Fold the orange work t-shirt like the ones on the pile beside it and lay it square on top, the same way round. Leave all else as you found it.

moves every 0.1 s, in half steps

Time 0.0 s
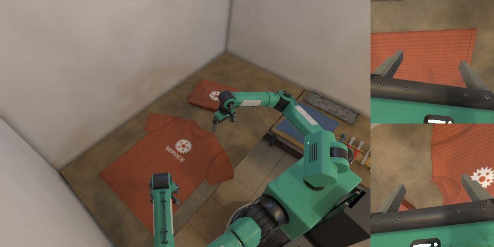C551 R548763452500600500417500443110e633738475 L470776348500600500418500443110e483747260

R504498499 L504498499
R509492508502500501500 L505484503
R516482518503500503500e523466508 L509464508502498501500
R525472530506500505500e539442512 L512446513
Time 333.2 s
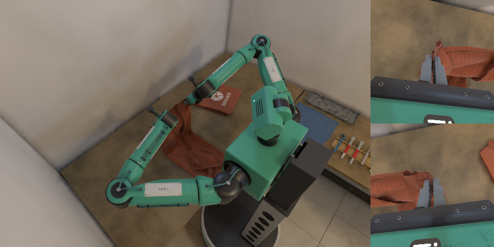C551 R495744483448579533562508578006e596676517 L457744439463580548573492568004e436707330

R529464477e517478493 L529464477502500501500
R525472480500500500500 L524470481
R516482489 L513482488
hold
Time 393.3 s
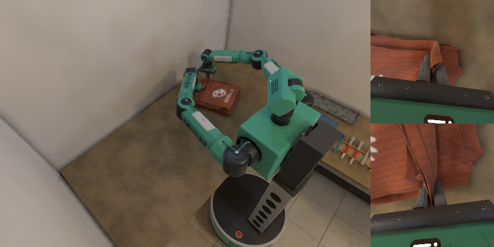C551 R539795588512599493414514548008e611718545 L511795541512599492414514550008e496726453

hold
hold
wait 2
R499498498498500499500 L499500496499500498500
R496500501497500497500 L498500499497500497500
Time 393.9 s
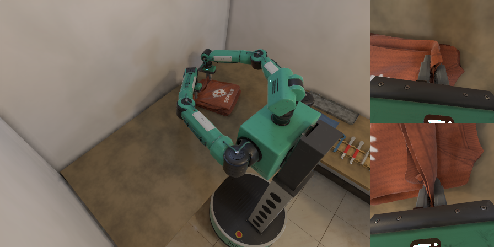C551 R539795588513599493414514548008e610718545 L511795541512599492414514550008e497727453

R494500502498500494500 L496502499497500497500
R494500500498500494500 L494502500499500496500
R494500502499500496500 L494500500499500496500
R494500500499500496514 L496498499499500496506
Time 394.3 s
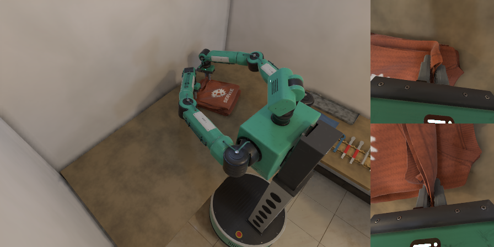C551 R537796589516598491414518548008e605720543 L510796542515598490415518550008e499728454

R496498501501500502506 L496498499501500502500
R494498500504500505514 L494498500504500505515
R490496503507500508500 L488498503507500508500
R483498505508500512522 L483498505508500512514
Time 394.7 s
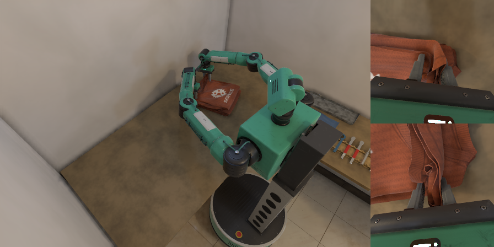C551 R536796590513599493414515548030e604720543 L508796543512599492415515550029e499728454

R478498509508500514500 L478498509508500514500
R476498509509500516506 L475496514509500516506
R473496506511500518500 L475496514511500518500
R471494506512500519500 L475496514512500519500
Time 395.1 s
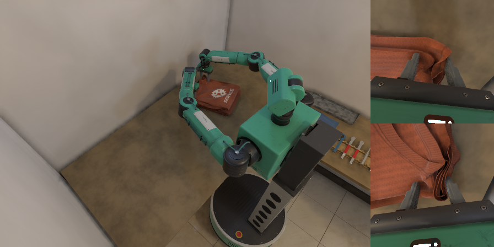C551 R530796593501600499413501549050e607720544 L503796546500600499414501550049e498726454

R471494506512500519500 L475496514511500518500
R471496506509500518500 L473496516511500516500e513490509
R471496506509500516500 L473496514511502516500e509494508
R471496506509500516505e490506495 L474494512509502516505e507500502
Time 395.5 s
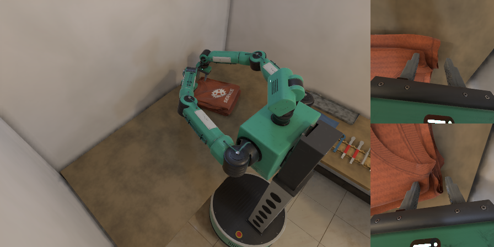C551 R524796595488599507414486548050e609720545 L497795550488599507415486550049e498723454

R473492508508500514500 L476494509508500514500e507502502
R477488507508500512497 L478490509508498512500e509496504
R488480503507498510500 L488480501507498510497
R498466501507496508500 L497466497505496509500
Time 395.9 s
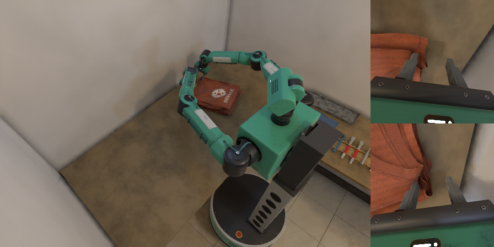C551 R519794597479597512415476547052e610719545 L492794552478597512416475549051e498721454

R504454499505494509500 L502454491505496509500
R506446500505494509500 L503448489505494509500
R504444501505494509500 L501446489505494509500
R504446501505494509500 L504448491505494509500
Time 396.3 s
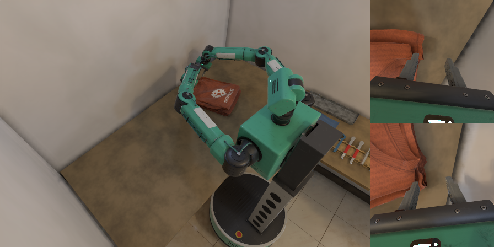C551 R519783597472595514415468542052e617714547 L493783551471595514416468544051e495714452

R504454501505494509500 L504454491504494507500
R504462499504496507500 L502460493504496507500
R501476498501498504500 L500478494503498503500e505484503
Le506496505
